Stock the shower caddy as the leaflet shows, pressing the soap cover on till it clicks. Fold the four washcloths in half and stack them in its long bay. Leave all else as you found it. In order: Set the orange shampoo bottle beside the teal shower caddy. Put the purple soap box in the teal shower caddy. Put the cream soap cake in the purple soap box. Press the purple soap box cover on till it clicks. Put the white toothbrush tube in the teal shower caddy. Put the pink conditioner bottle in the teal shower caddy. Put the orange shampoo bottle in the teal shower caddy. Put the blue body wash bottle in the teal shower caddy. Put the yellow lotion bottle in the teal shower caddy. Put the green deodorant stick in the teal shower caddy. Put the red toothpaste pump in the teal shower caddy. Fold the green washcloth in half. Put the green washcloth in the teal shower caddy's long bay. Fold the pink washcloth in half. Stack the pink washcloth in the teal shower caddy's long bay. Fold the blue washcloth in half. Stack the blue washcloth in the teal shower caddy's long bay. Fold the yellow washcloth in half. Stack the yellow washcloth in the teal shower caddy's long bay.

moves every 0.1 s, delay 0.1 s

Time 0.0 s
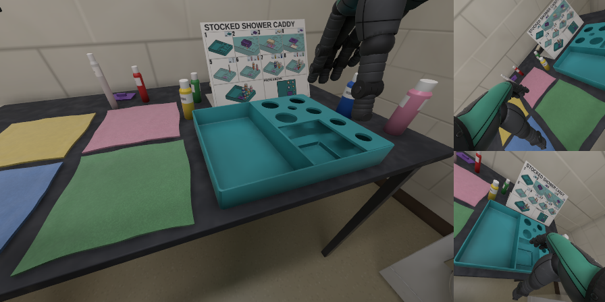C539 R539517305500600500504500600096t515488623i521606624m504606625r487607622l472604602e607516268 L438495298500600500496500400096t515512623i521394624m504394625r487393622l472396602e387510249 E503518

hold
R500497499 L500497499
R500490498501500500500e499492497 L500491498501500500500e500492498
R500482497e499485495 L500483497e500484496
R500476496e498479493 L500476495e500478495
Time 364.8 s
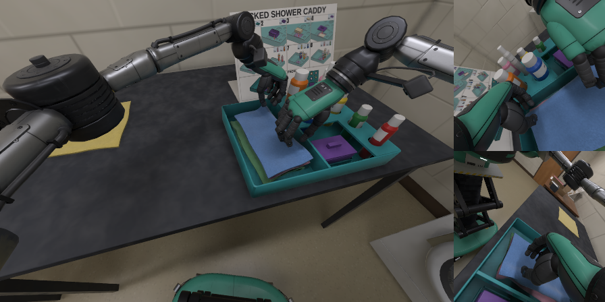C550 R545570324500600500403500475026t515527624i521567625m504568625r487567622l472570610e617532268 L535570364501600501403501475021t515470624i521435625m504435625r488437621l472435609e448529305 E506537

R478475495e492488509 L478477496499500501500
R476484495e492490509 L476483496
R477489496e492493508 L477488497
R480493496 L480493497
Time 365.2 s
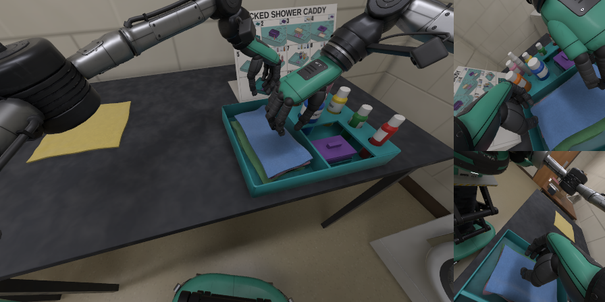C550 R536561322500600500403500475026t515526624i521567626m504568625r487568622l472570610e613528272 L526561363500600500403500475024t515473624i521434625m504434625r488433621l472431609e440526304 E506537

R484495497 L483494497
R490499498 L489498498
R496499499
hold
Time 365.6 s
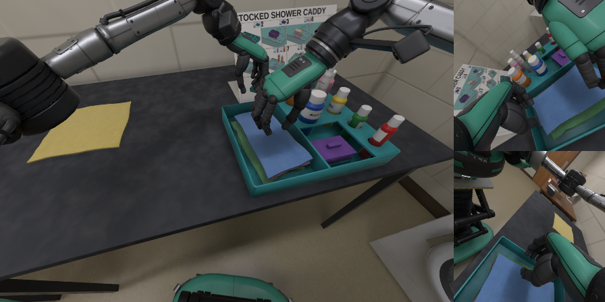C550 R531560321500600500403500475026t515526624i521567626m504568625r487568622l472570610e611528274 L520560362500600500403500475024t515473624i521434625m504434625r488433621l472431609e436526303 E506537

hold
hold
hold
R484500501t500495500i500505500m500504500r500505500l500504500 L484500501t500504500i500496500m500496500r500496500l500495500
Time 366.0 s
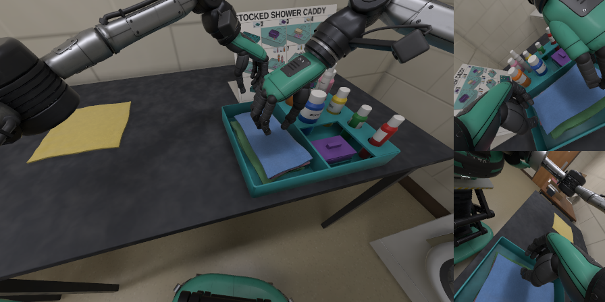C550 R531560321500600500403500475026t515526624i521567626m504568625r487568622l472570610e611528273 L520560362500600500403500475024t515473624i521434625m504434625r488433621l472431609e436526303 E506537

R468500503t500490500i500510500m500510500r500510500l500510500 L468500503t500510500i500490500m500490500r500490500l500490500e477501495
R457501505t500485500i500515500m500515500r500514500l500515500 L457501506500500499500t500515500i500485500m500486500r500489500l500485500e471502492
R454502507t500483500i500517500m500516501r500516500l501514500 L454501507t500518500i500483500m500484500r500487501l500483500e472503491
R454501508501500501500t500485500i500514500m500514500r500513500l501510499 L454502509500500499500t500516500i500485500m500485500r500486500l501488499e474503491
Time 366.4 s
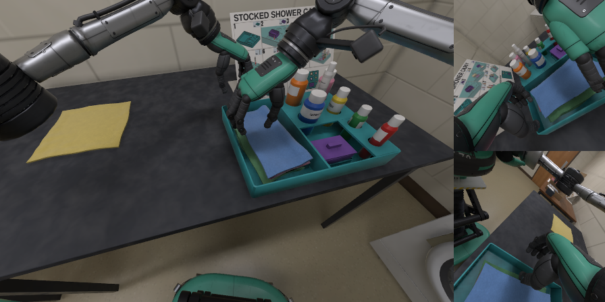C550 R515560323500600499403500475054t515512624i521582626m504582625r487581622l472585610e601527282 L504560364501600500403501475052t515487625i521419625m504420625r487422622l472416610e425527300 E506537

R454502509t500491500r500510499e466497520 L455502511r500487500
R454504511500500501500l500504499e462497519 L455503512l500497499
R454504512m500501500e460498517 L455503513
R455506513e458500515 L455506515
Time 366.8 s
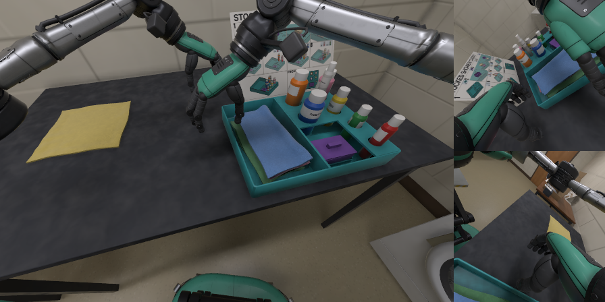C550 R495561327500600499403499475072t515503624i521590626m504590625r487591621l473590609e585526290 L485561369501600500403501475072t515497625i521410625m504410625r487409622l473410609e417528297 E506537

R457507515e458501512 L457507517
R460508517e457502509 L460508517
R463509518e457503506 L464509517
R468508516 L469508516
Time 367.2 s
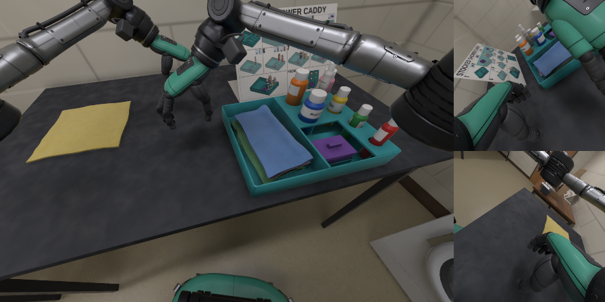C550 R477565334500600499403499475072t515503624i521590626m504590625r487591621l473591609e566526294 L467565376501600500403501475072t515497625i521410625m504410625r487409622l472408608e416530296 E506537

R473508514 L474508515
R479507513 L478507514
R483506511 L483505511
R491503506 L490503506
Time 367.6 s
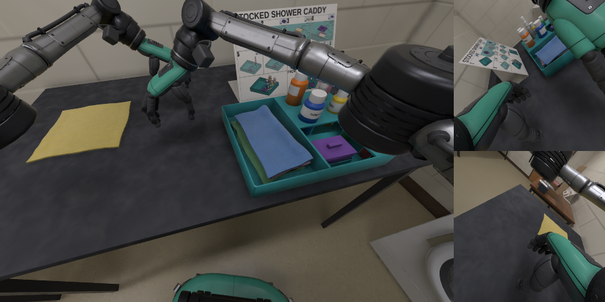C550 R468568340499600499403499475072t515503624i521590626m504590625r487591621l473591609e552528294 L458568382502600500403501475072t515497625i521410625m504410625r487409622l472408608e420530298 E506537

R497501502
hold
hold
hold
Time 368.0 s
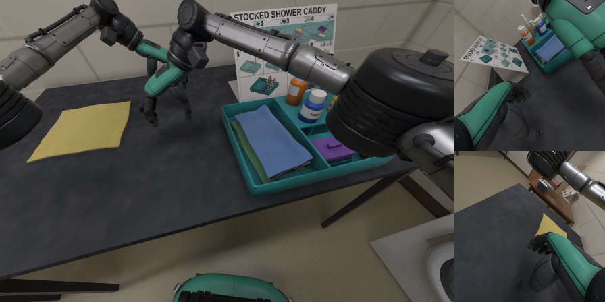C550 R467568340499600500403499475072t515503624i521590626m504590625r487591621l473591609e550528294 L457568383501600500403501475072t515497625i521410625m504410625r487409622l472408608e421530299 E506537

hold
L500499500
hold
L501499500
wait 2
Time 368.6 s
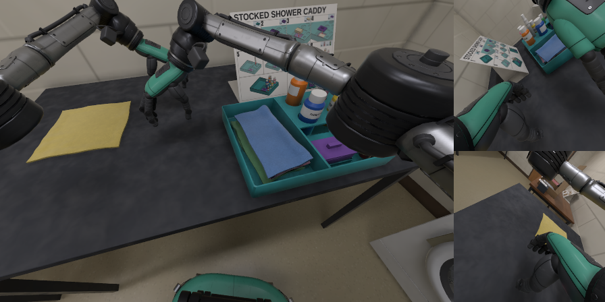C550 R467568340499600500403499475072t515503624i521590626m504590625r487591621l473591609e551528294 L457568383501600500403501475072t515497625i521410625m504410625r487409622l472408608e421530299 E506537

hold
B500502500
B500508500
L499500500 B499516500
B499525500
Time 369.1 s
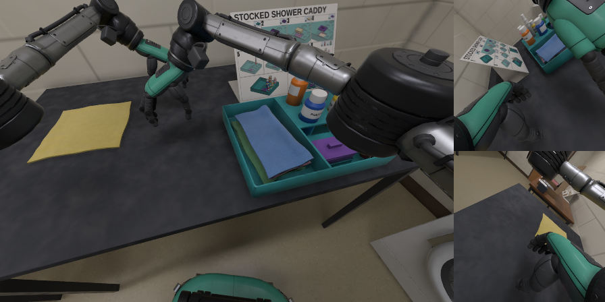C550 R467568340499600500403499475072t515503624i521590626m504590625r487591621l473591609e548528294 L457568383501600500403501475072t515497625i521410625m504410625r487409622l472408608e419530299 E506537

B498533500
B498541500
B498547500
B498552500
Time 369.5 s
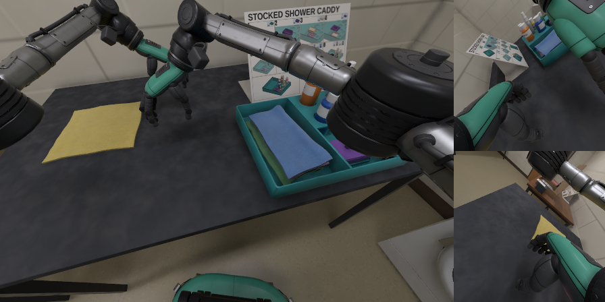C550 R467568340499600500403499475072t515503624i521590626m504590625r487591621l473591609e547528294 L457568383501600500403501475072t515497625i521410625m504410625r487409622l472408608e418530299 E506537

B497556500
B497559500
R499499499 B497560501
B497560501
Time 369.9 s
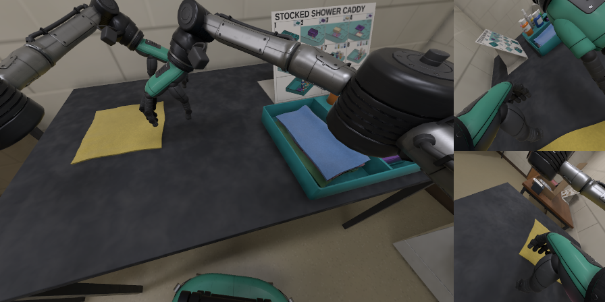C550 R467568340499600500403499475072t515503624i521590626m504590625r487591621l473591609e547528294 L457568383501600500403501475072t515497625i521410625m504410625r487409622l472408608e418530299 E506537

B497558500
B497555500
B497550500
B497545500
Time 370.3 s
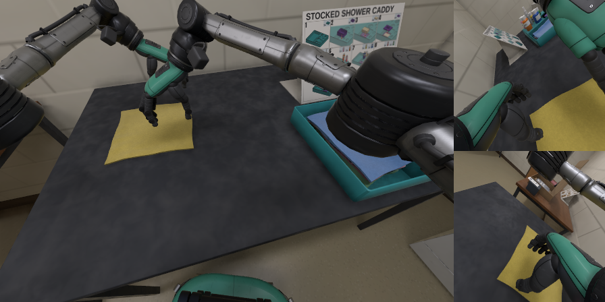C550 R467568340499600500403499475072t515503624i521590626m504590625r487591621l473591609e548528294 L457568383501600500403501475072t515497625i521410625m504410625r487409622l472408608e419530299 E506537

B498538500
B499531500
B499522501
B499514500
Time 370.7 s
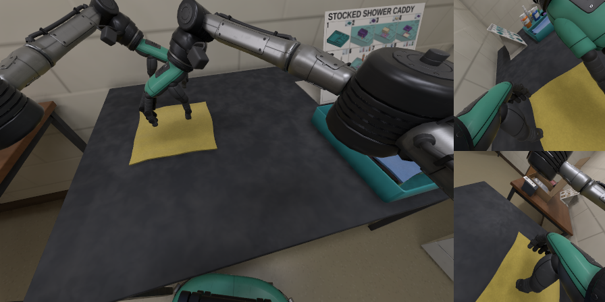C550 R467568340499600500403499475072t515503624i521590626m504590625r487591621l473591609e550528294 L457568383501600500403501475072t515497625i521410625m504410625r487409622l472408608e421530299 E506537

hold
hold
hold
hold
